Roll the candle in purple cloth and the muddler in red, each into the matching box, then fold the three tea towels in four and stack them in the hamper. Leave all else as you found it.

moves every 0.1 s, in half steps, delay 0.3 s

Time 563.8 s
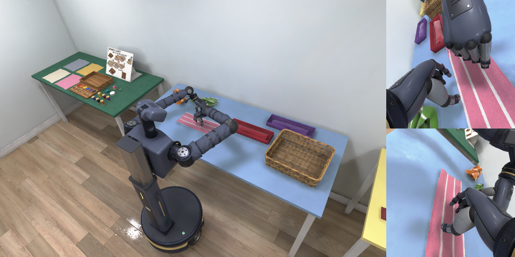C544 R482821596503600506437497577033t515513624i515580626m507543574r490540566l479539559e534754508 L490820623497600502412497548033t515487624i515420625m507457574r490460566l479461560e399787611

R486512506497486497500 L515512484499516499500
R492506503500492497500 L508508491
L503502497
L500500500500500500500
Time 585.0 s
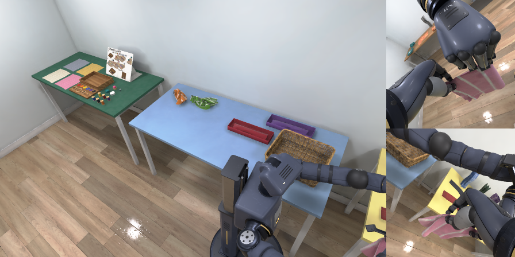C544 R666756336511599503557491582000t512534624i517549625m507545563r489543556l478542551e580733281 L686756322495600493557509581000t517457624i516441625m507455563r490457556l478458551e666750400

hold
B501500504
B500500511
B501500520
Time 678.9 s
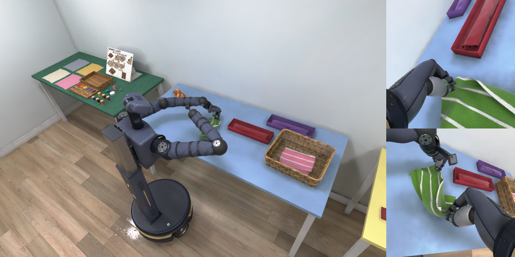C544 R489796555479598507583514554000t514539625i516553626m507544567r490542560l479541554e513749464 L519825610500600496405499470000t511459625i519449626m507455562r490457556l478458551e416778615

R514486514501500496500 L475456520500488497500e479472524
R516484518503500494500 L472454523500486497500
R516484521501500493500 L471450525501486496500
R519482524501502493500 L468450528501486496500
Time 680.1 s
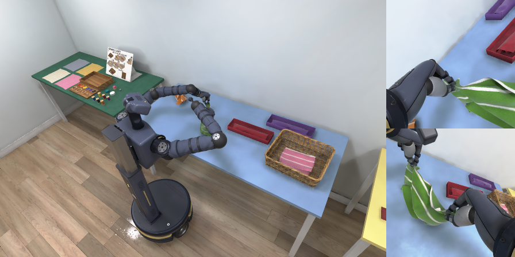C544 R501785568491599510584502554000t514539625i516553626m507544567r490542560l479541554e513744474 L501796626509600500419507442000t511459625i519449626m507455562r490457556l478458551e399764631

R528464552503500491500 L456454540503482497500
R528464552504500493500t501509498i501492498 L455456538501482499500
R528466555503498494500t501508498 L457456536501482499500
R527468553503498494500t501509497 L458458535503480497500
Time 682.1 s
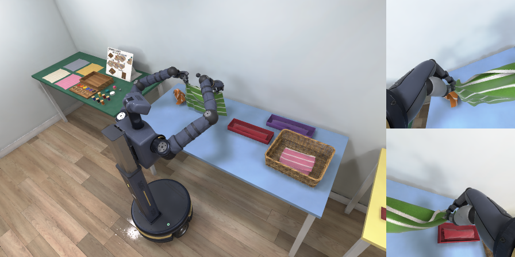C544 R524760612509598517581483556000t514539625i517553626m507544567r490542560l479541554e505734510 L465762657515598513462517409000t512459625i519449626m507455562r490457556l478458551e373748639

hold
hold
hold
hold
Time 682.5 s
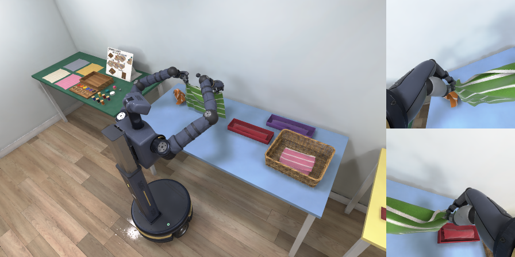C544 R524760612509598517581483555000t514539625i517553626m507544567r490542560l479541554e505734510 L465762657515598513462517409000t512459625i519449626m507455562r490457556l478458551e373748639

hold
hold
hold
hold
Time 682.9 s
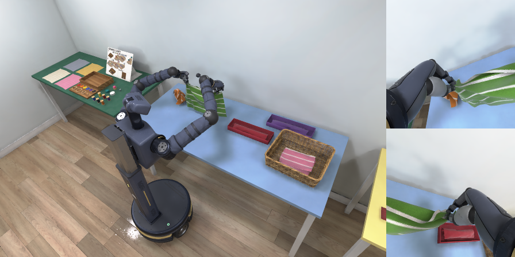C544 R524760611509598517581483555000t514539625i517553626m507544567r490542560l479541554e505734510 L465762657515598513462517409000t512459625i519449626m507455562r490457556l478458551e373748639

hold
hold
hold
hold
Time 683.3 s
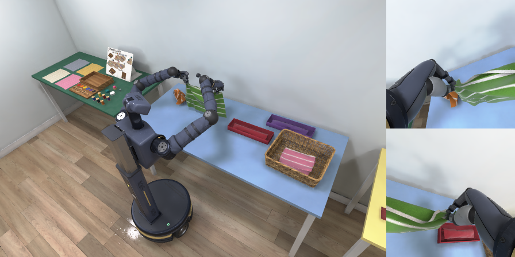C544 R524760611509598517581483555000t514539625i517553626m507544567r490542560l479541554e505734510 L465762657515598513462517409000t512459625i519449626m507455562r490457556l478458551e373748639

hold
hold
R509506511 L505504515
R519512521 L509510531500498500500
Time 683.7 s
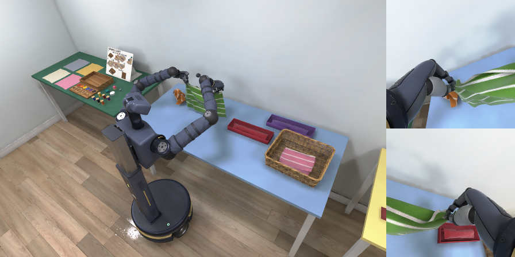C544 R524760611509598517581483555000t514539625i517553626m507544567r490542560l479541554e505734510 L465762657515598513462517409000t512459625i519449626m507455562r490457556l478458551e373748639

R522520526 L511518535
R520524525e495508517 L509520531
R513526515 L503522523
R506526506 L497526511
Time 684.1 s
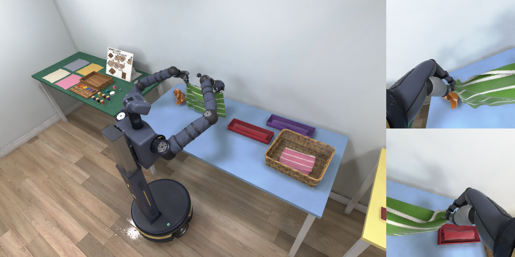C544 R526761613509598517581483555000t514539625i517553626m507544567r490542560l479541554e505735512 L466763660515598513462517409000t512459625i519449626m507455562r490457556l478458551e374749639

R499536496501500499500 L493536499
R491544489 L491542489e482516507
R485548480 L487546482e479516507
R483544475499500501500 L483544478497500500500e479518507
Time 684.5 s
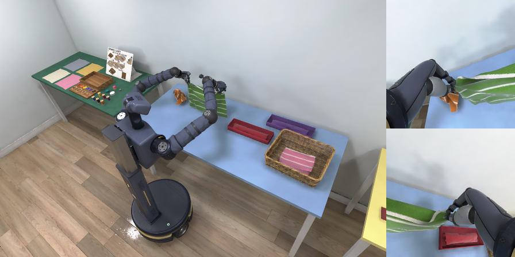C544 R529767617509598517581483556000t514539625i517553626m507544567r490542560l479541554e504738515 L467768665514598513462517409000t512459625i519449626m507455562r490457556l478458551e374752640

R480542472497500506500 L480542472496500501500
R478540471497500506500 L477540469494500503500
R477540467496500504500 L474540467494500503500
R472538462494500506500 L471538464493500502500
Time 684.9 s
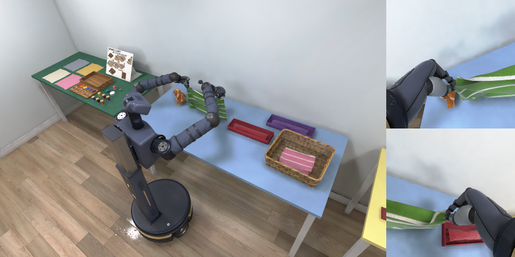C544 R526777614509598517581483556000t514539625i517553626m507544567r490542560l479541554e508741511 L464778661514598512463517409000t512459625i519449626m507455562r490457556l478458551e370756642

R469536460496500507500 L471536461492500503500
R469534460496500507500e509504470 L469532460492500503500
R469530460496498507500e507500473 L468530458493500504500
R468528458494498506500t501509497 L468528458493500504500
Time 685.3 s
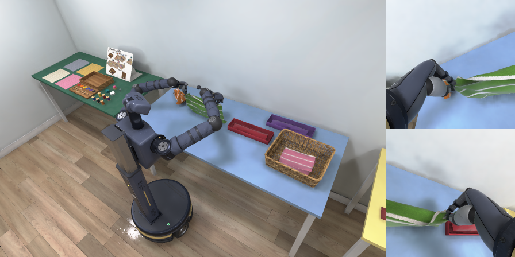C544 R521786607506599514582487556000t514539625i517553626m507544567r490542560l479541554e510744505 L459787654513599508462513408000t512459625i519449626m507455562r490457556l478458551e365760643

R468526455494500506500t501508497 L468528458493500504500e482506502
R468526455494500506500 L467526457494500503500e479504502
R467524457496500507500 L467524457494500503500e479504502
R467524457496500507500 L467524457493500502500
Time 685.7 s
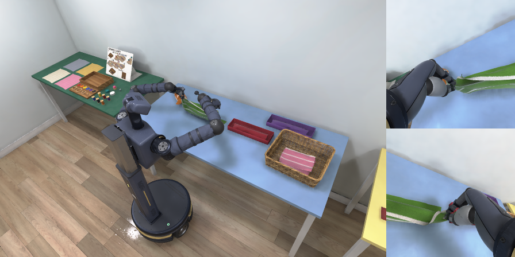C544 R514792598501599512582493557000t514539625i517553626m507544567r490542560l479541554e512745499 L452793645511599503462507408000t512459625i519449626m507455562r490457556l478458551e361763644

R468524458496500504500 L468524458493500502500
R469524460496500504500 L469522460494500503500
R471524461 L471522461496500504500
R471522461497500503500 L471524461
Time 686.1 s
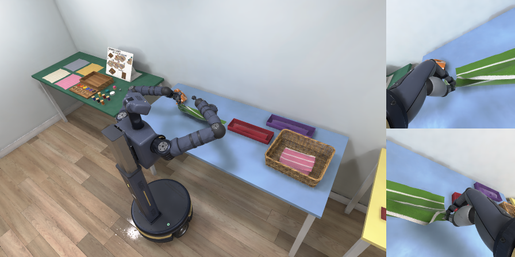C544 R507798588496600509582498557000t514538625i517552626m507544567r490542560l479541554e514747492 L445799636509600499462503407000t512459625i519449626m507455562r490457556l478458551e356764644

R472522462497500503500e502502480 L472524462496500501500
R474522464497500503500e501500482 L472522465496500501500
R475520468497500503500 L475520468
R477520469 L477520469497500503500
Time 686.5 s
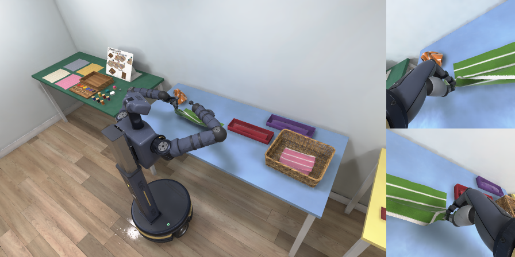C544 R500803579494600507582501557000t514538625i517552626m507544567r490542560l479541554e515749487 L438804627508600496462499407000t512459625i519449626m507455562r490457556l478458551e354767644

R480518472497500503500 L480518472
R481516474 L481516474496500501500
R481514476 L481514476
R484512479499500501500 L483512481
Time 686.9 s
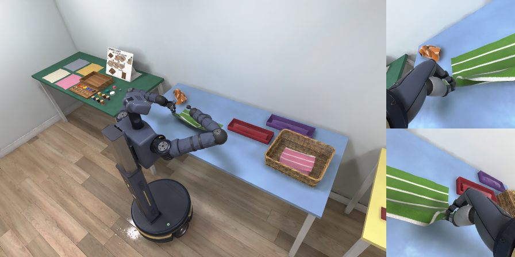C544 R495808572493600506582503557000t514538625i517552626m507544567r490542560l479541554e515750484 L433809620507600494462497407000t512459625i519449626m507455562r490457556l478458551e352769644

R491508489 L490508487
hold
hold
R500500500
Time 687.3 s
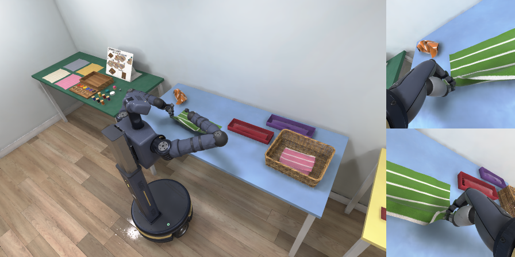C544 R491811567492600505582504556000t514538625i517552626m507544567r490542560l479541554e515752481 L428812615506599492462495408000t512459625i519449626m507455562r490457556l478458551e352771644

hold
hold
hold
hold
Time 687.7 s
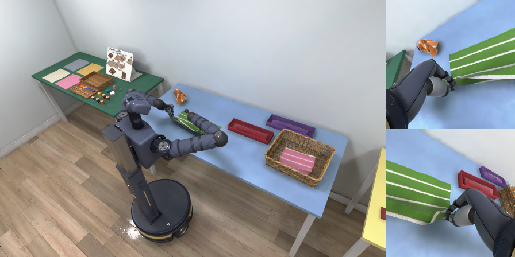C544 R490811567491600504582505556000t514538625i517552626m507544567r490542560l479541554e515752481 L428812614506599492462495408000t512459625i519449626m507455562r490457556l478458551e352771644

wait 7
R507502507497500506500 L507502510494500503500
R514502514493500510500 L515502520490500504500
R520504522492498511500 L519504526486500506500
R522506526492498514500 L520504531483500506500i500512495e494496500
R523506528489500517500 L522504532480500506500e497498500
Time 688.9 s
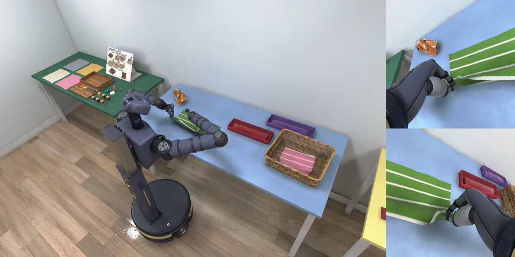C544 R491811567489599503582508556000t514538625i517552626m507544567r490542560l479541554e516752481 L429812616505599490462492408000t512459625i519449626m507455562r490457556l478458551e352771644

R526508528488500519500e498496528 L523506533480500506500e503500503
R527510529485500519500e498498534 L525510535478500509500
R526512531483500520500 L525510535475500512500
R526514531481498523500 L525512535473500513500
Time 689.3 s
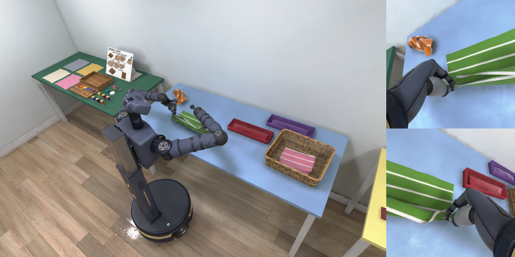C544 R496813573477597495580522556000t514538625i517552626m507544567r490542560l479541554e516753485 L434813621500597477463478410000t511458624i517448626m507455562r490457556l478458551e351771644

R526514531481498523500 L523514533473498513500
R525516529482500522500 L523516531473498513500
R522516526483500520500 L520516528475498512500
R519516524483498520500 L517514525478498512500
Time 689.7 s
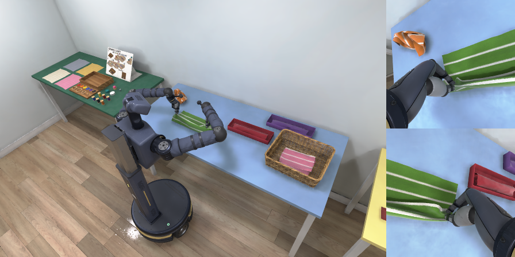C544 R501815579462591482574542552000t514538625i517552626m507544567r490542560l479541554e515754493 L439816628491591459466458416000t510458624i517448626m507455562r490457556l478458551e355772644

R517516522483498517500 L515514522479498510500
R516514521486498514500 L513514518482498507500
R513512515489500512500 L510512515486498506500
R506508508 L506506508493500504500
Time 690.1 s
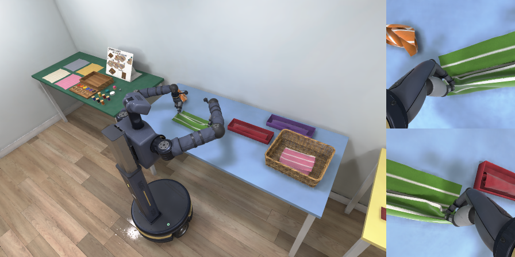C544 R505818584448580471566559546000t514538625i517552626m507544567r490542560l479541554e514757504 L443819633484580443472440425000t510458624i517448626m507455562r490457556l478458551e362774644

R501502501499500501500
R499498499
hold
hold
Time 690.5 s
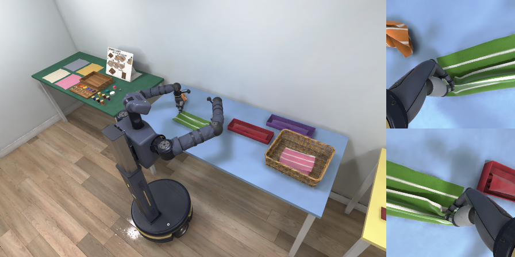C544 R507820587443574465561567542000t514538625i517552626m507544567r490542560l479541554e512761512 L445821636481574436475433430000t510458624i517447626m507455562r490457556l478458551e367775643

hold
hold
hold
hold
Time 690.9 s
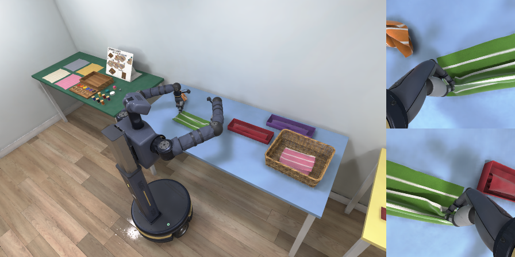C544 R507820586443574465561567542000t514538625i517552626m507544567r490542560l479541554e512761512 L444820636481574436475433430000t510458624i517447626m507455562r490457556l478458551e367775643

hold
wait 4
R503498506503502494500 L503498506507498498500
R507498510507502487500 L507498510515496495500
R510498515512504481500 L512496514521496495500
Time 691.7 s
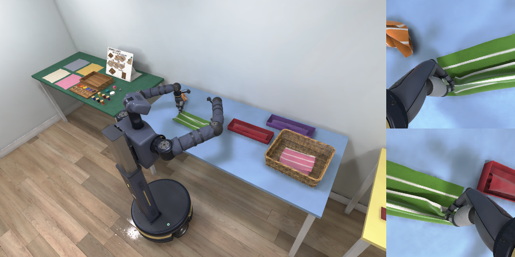C544 R507820586443574465561567542000t514538625i517552626m507544567r490542560l479541554e512761512 L444820636481574436475433430000t510458624i517447626m507455562r490457556l478458551e367775643

R512498517514506477500e501482490 L513496515525494494500
R515498520515506473500e500478492 L516496518530494492500
R515496522516506471500e500484494 L515498520531494491500
R515500522515506473500e499486496 L516498521532494492500
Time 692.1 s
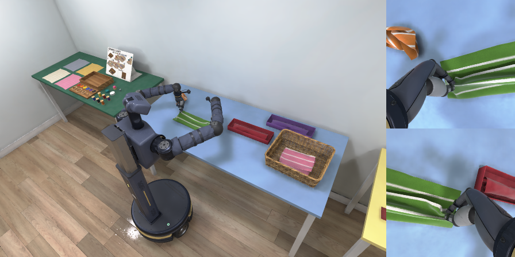C544 R509820589450582472569557544000t514538625i517552626m507544567r490542560l479541554e512759511 L446820639485582445475443422000t510458624i517448626m507455562r490457556l478458551e367774643

R515502522515506473500 L516502521531494494500
R513506521515504473500 L519504518530494495500
R512508520514504474500 L516506515528496494500
R509508517511504477500 L514506514524496495500
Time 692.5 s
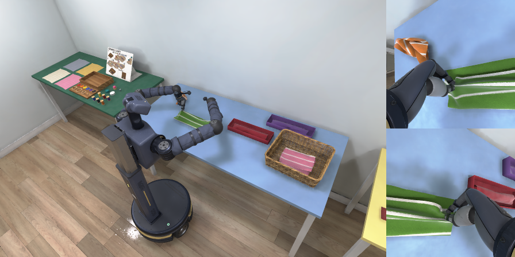C544 R513820594467593483581537546000t514538625i517552626m507544567r490542560l479541554e512756510 L450820644492593465476464410000t510458624i517448626m507455562r490457556l478458551e367773643

R507506513510504481500 L510506513520496497500e510496498
R504504507505502489500 L504504507513498498500e503492500
hold
hold
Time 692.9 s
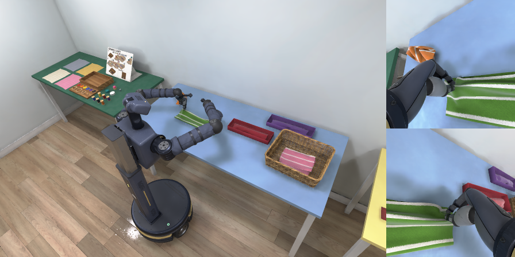C544 R516822599484598492587517546000t514538625i517552626m507544567r490542560l479541554e511754511 L454822648496598483478482404000t511458624i517448626m507455562r490457556l478458551e369772643

hold
hold
R500500500
hold
hold
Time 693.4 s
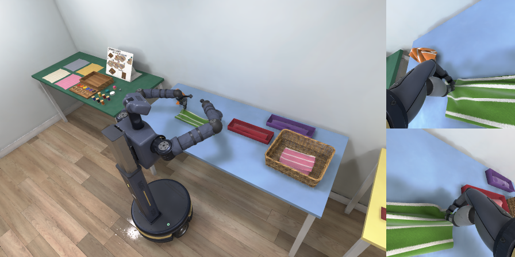C544 R516823599488599494588514546000t514538625i517552626m507544567r490542560l479541554e511755512 L454822649497599487478486403000t511458624i517448626m507455562r490457556l478458551e369771643

hold
R496506496503502494500 L499506496507498498500
R493512493507504487500 L497514492516496498500
R491516489509506479500 L493518487523496497500
R491518489512506476500e500496500 L493518487527494495500
R488516489512508473500 L491518486530492495500
R487514488511508471500 L493514485530492495500
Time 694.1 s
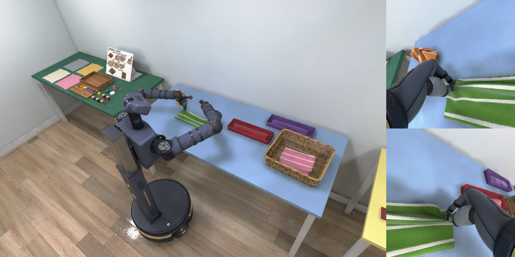C544 R516824599492600496589509545000t514538625i517552626m507544567r490542560l479541554e511755511 L454824648498600492480492402000t511458625i517448626m507455562r490457556l478458551e370772643

R487514488512508470500 L493512485531492497500
R487510488512508470500 L493512485532492498500
R487508490512508470500 L493512485532492498500
R487510490512508470500e487512534 L494510486532492498500
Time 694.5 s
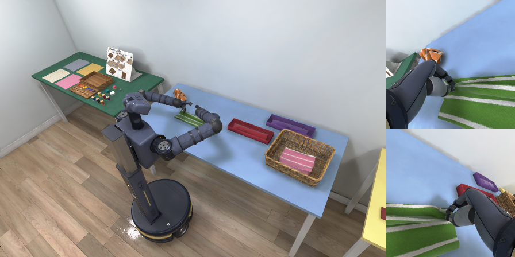C544 R514827597512599505591487540000t514538625i517552626m507544567r490542560l479541554e511755512 L452827646502599513485513402000t511459625i517448626m507455562r490457556l478458551e372774642

R490510490511508471500e486508531 L496508487531492497500
R491506492509506473500 L496506487528494497500
R491502492508506477500 L496504490524494498500e529504490
R493500493507506481500 L496502493520494500500e531482491
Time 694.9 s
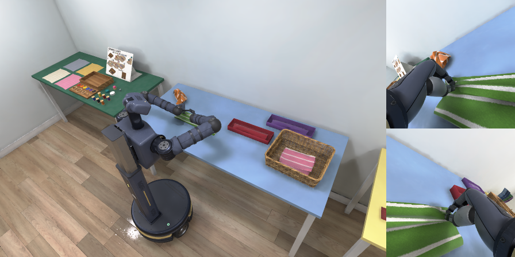C544 R512829595534593512587464532000t514538625i517552626m507544567r490542560l479541554e509757517 L451829644502593536491536407000t511459625i517449626m507455562r490457556l478458551e378777640

R496502496 L499500496511496500500e523480494
R499502499501500496500
hold
hold
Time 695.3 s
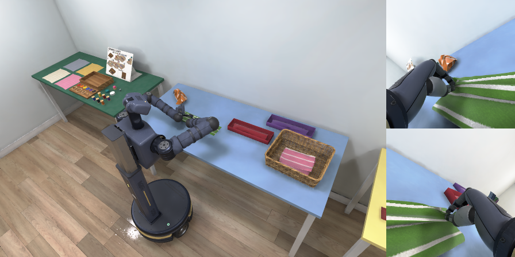C544 R511829593550585516581447525000t514538625i517552626m507544567r490542560l479541554e506760523 L450830642502585553496553415000t511459625i517449625m507455562r490457556l478458551e384777638

R503494500496500507500 L499496501493502502500
R503488500493498513500 L499490501487504502500
R501484499493496519500 L497484500482506502500
R500484497492494520500 L497482500477506500500
